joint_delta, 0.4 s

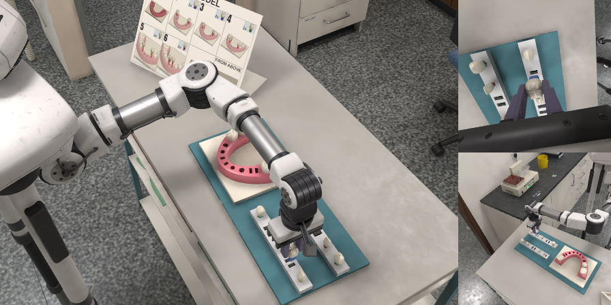R joints 14 103 91 92 77 88 2, 508 -477 87, 0 0 -100, -95 31 0, 27. Torso joints 634. Base. Camera -6 -826 1121, 45 48 -76, 72 -70 -1

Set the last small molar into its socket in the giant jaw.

R429536472543464513384497
